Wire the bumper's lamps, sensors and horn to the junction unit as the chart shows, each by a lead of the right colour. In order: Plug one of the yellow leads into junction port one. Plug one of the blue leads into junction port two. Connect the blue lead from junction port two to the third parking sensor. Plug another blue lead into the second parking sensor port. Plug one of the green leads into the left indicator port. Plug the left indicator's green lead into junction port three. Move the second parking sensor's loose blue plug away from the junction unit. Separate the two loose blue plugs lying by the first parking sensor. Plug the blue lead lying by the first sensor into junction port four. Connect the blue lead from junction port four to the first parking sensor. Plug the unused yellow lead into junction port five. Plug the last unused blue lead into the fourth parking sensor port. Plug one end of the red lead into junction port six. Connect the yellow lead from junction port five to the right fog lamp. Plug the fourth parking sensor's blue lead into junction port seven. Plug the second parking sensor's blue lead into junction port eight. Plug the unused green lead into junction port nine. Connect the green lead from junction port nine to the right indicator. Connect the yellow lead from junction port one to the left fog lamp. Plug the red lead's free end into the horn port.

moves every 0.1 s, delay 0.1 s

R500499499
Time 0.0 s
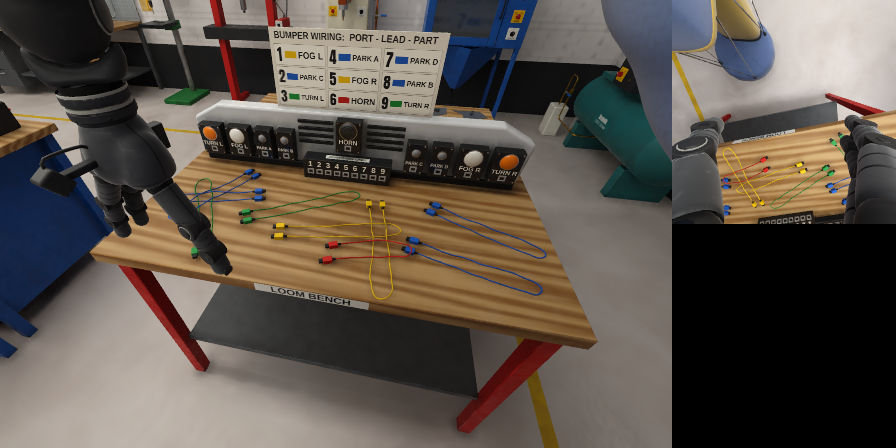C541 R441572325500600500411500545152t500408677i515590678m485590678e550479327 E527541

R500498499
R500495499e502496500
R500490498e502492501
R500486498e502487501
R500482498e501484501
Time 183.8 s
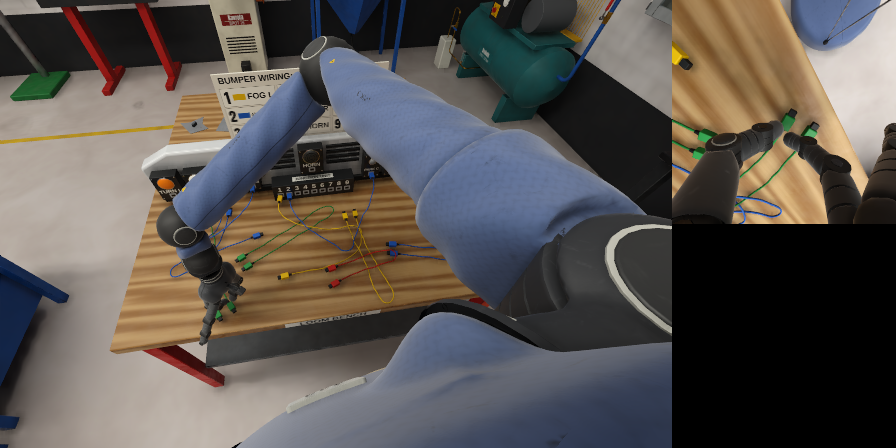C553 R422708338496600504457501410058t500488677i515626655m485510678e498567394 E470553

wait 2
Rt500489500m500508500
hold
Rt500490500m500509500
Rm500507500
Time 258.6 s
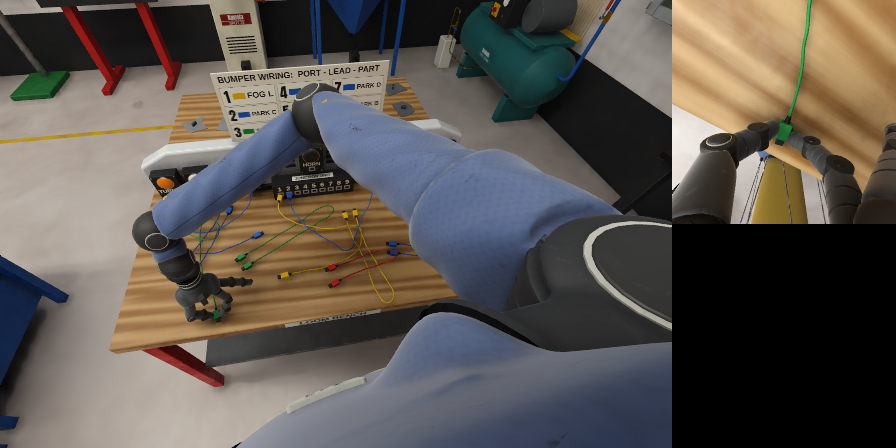C553 R409715332503600493578502562065t500483677i515626655m485515679e492585388 E470553

hold
hold
R500490499
R500480499
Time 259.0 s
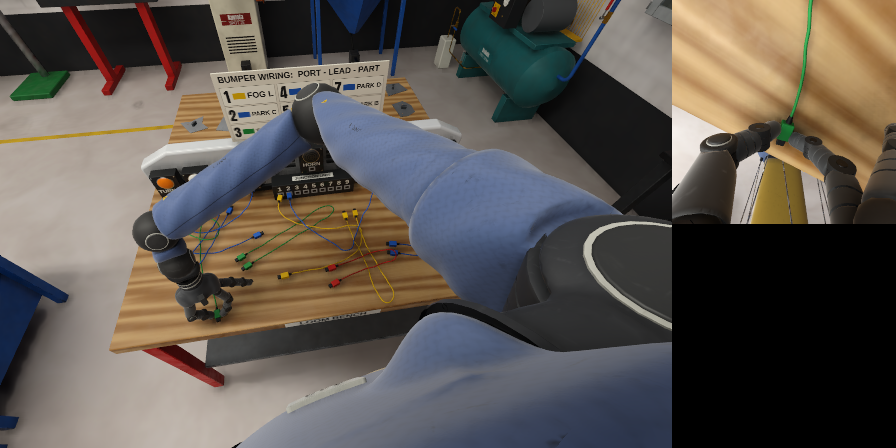C553 R409715332503600493578502562064t500485676i515626655m485517679e492585388 E470553

R499475499
R500476499
R500484498
hold
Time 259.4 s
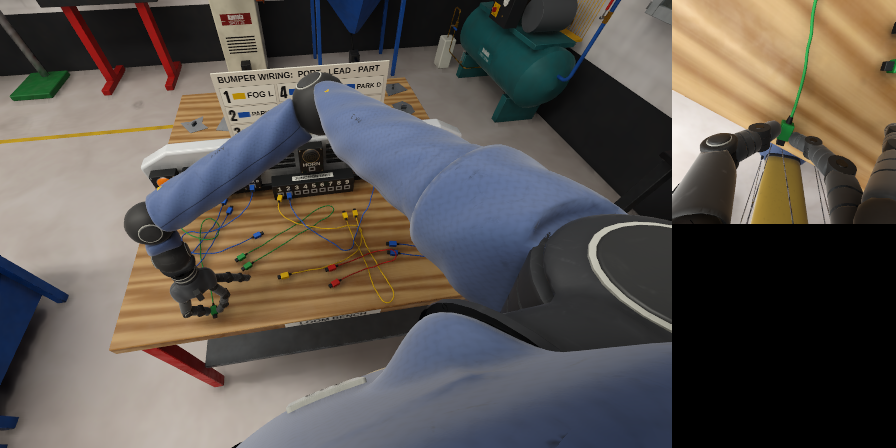C553 R409707333503600493578502562064t500485676i515626655m485517679e493580390 E470553

hold
hold
R491500500500504500500
R481501502500508500500
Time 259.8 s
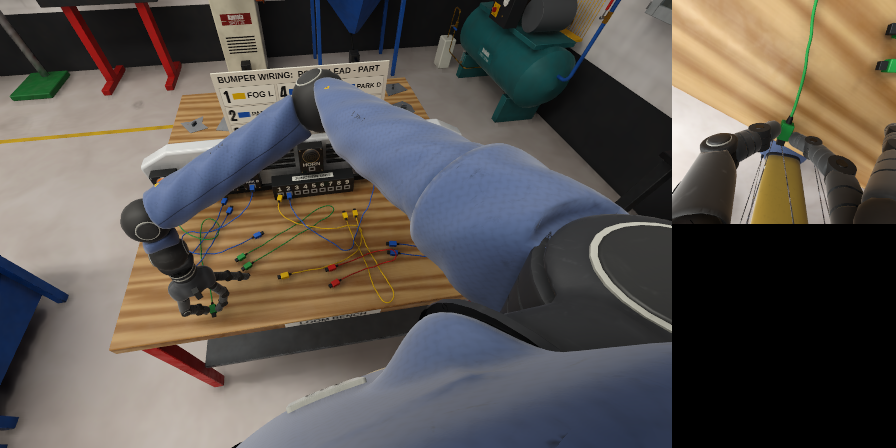C553 R409705332503600493578502562064t500485676i515626655m485517679e493579390 E470553

R470502504500513500500
R463502504500516500500
R460503504501518500500
R461503504501517501500
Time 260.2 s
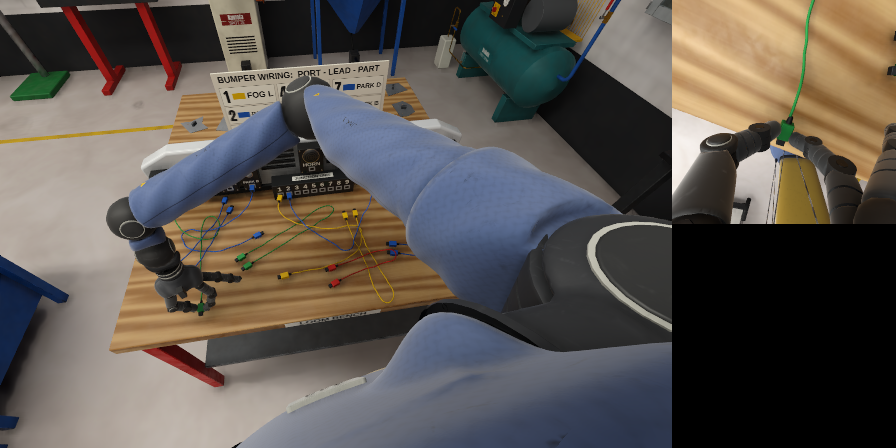C553 R398706334502600492588502547064t500485676i515626655m485517679e486582386 E470553

R469505502501514501500
R478507498501510501500
R489511493501505501500
R496513490500502500500
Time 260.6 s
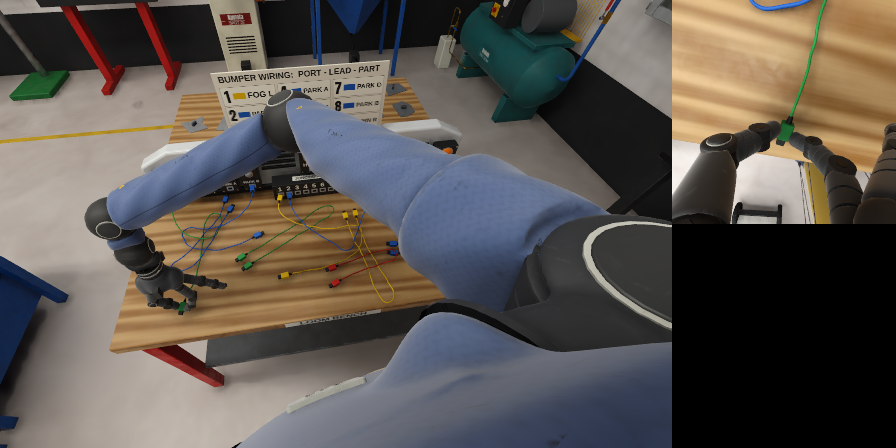C553 R385709335500600493596502528064t500485676i515626655m485517679e479586380 E470553

R499512492
R499509495501500501500
R500505498
hold
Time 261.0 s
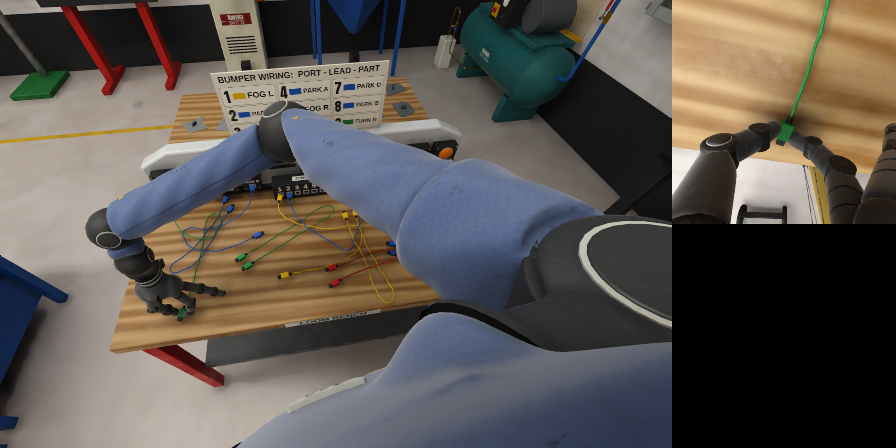C553 R383714333500600493597502526064t500485676i515626655m485517679e477589378 E470553

R500499499
hold
Rt500487500m500509500
Rt500490498m500508499
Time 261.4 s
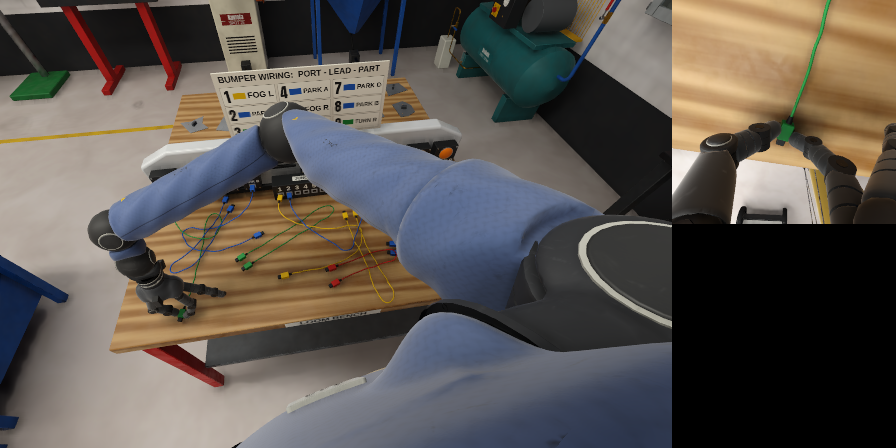C553 R383715333499600493596502526064t500485676i515626655m485517679e477590378 E470553

Rt500492497m500508499
Rt500491500m500507500
Rt500495502m500503500
Rt500497503
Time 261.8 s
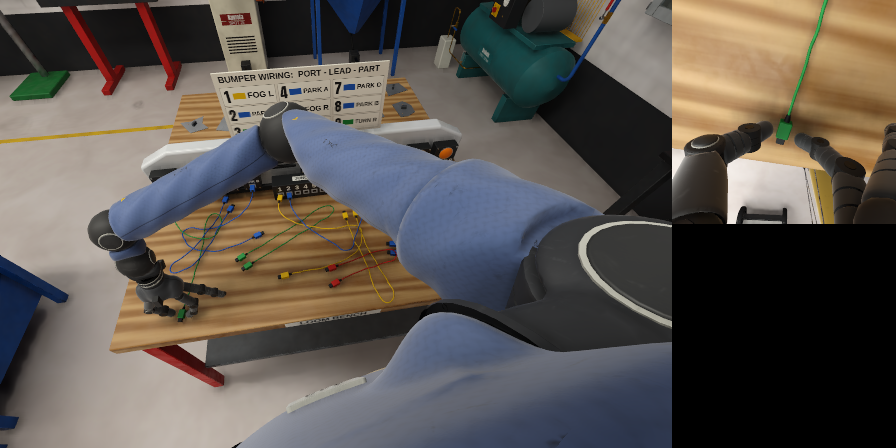C553 R383715333499600493596502526081t500473674i515626655m485526678e477590378 E470553

hold
Rt500501501
Rt500501500
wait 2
R498488499
R495477499
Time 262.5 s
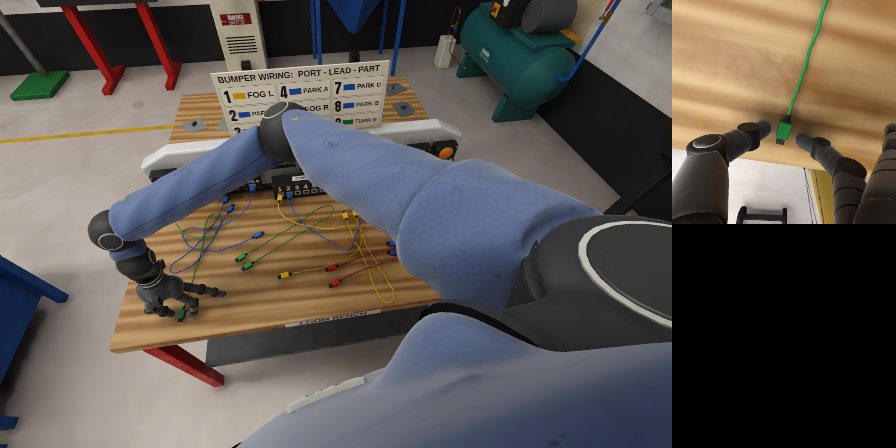C553 R383715333499600493596502526082t500472677i515626655m485527678e477590378 E470553

R491474500
R488478500
R491487500
R496495499
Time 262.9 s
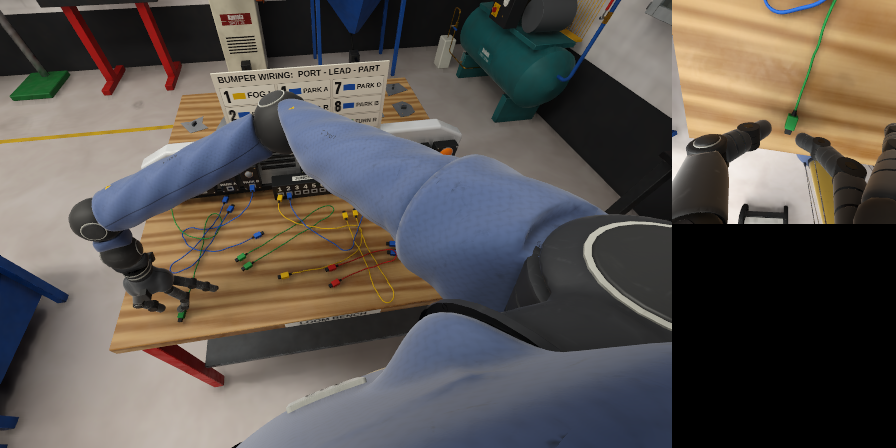C553 R379705333499600493596503526082t500472676i515626655m485527678e475584379 E470553

hold
hold
R501501500497497500500
R502503500494493501500
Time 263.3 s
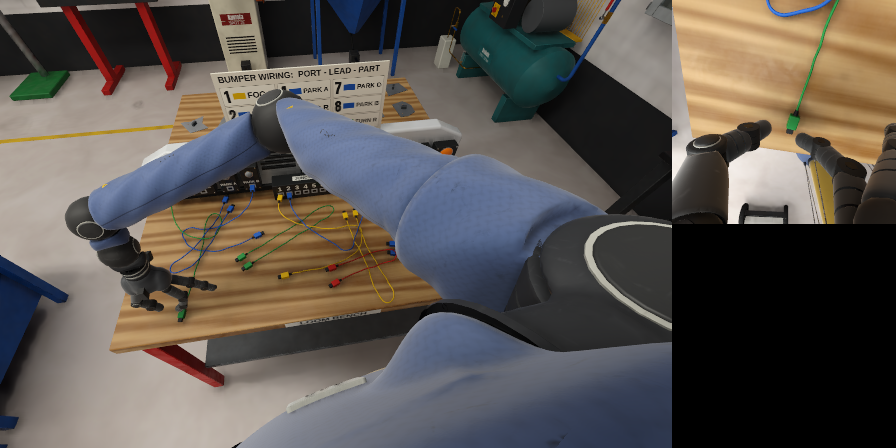C553 R379705333500600493596502527082t500472676i515626655m485527678e474584378 E470553

R504504501491489501500
R505505501490488501500
R504504501491490500500
R503503500493492500500
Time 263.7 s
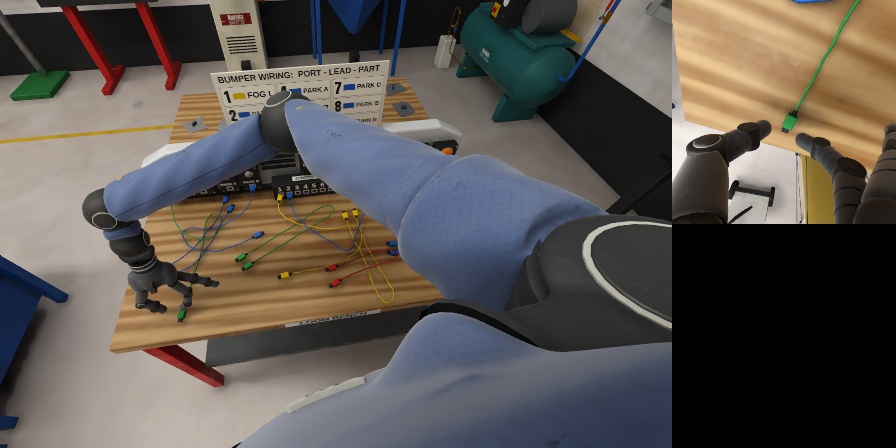C553 R381707334501598480591508540082t500472676i515626655m485527678e478585380 E470553

hold
hold
hold
hold
Rt500504500m500496500
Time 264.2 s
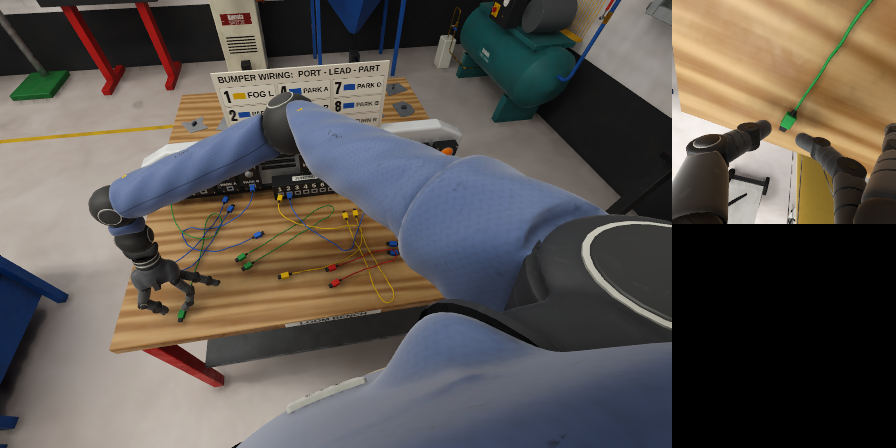C553 R382708334502597476589510545082t500472676i515626655m485527678e479586380 E470553

hold
hold
hold
hold
hold
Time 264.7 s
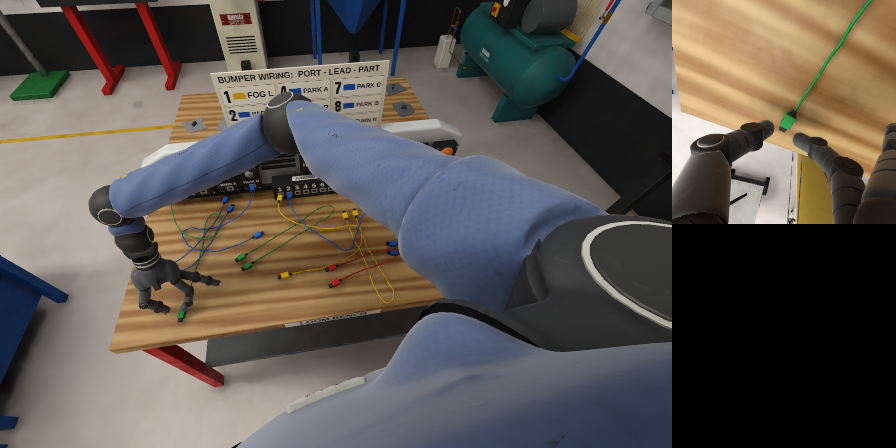C553 R382708334502597476589510545076t500476677i515626655m485523678e479586380 E470553

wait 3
R503506501500499500500
R505512503
R504515503
R501513501
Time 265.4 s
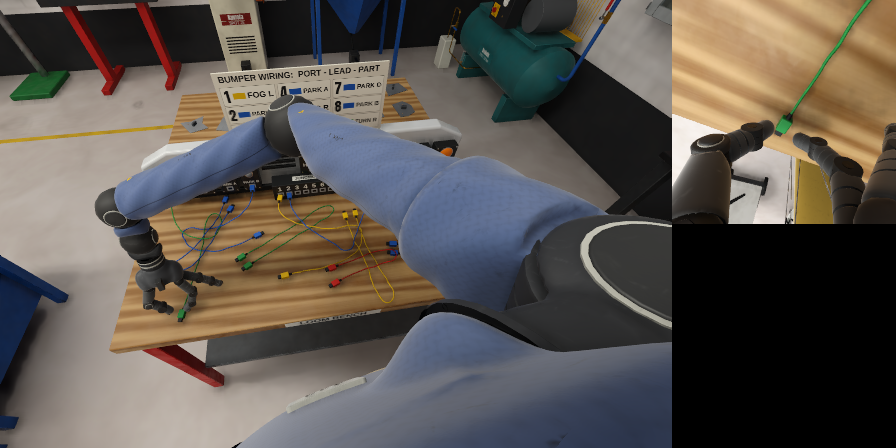C553 R383711335502597476589510546076t500476677i515626655m485523678e480588380 E470553

R500511498
R500508498
hold
R500500499
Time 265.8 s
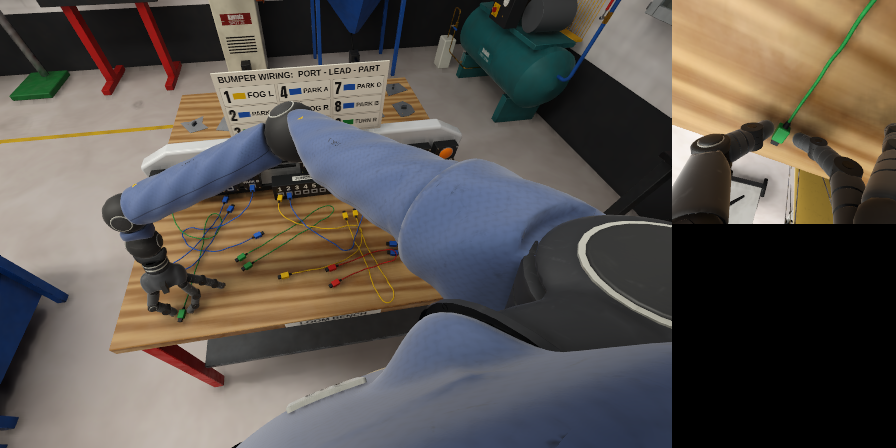C553 R383716335502597475588510546076t500476677i515626655m485523678e479590379 E470553

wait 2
Rt500508500m500498500
Rm500492501
Rt500507500
Rm500492501
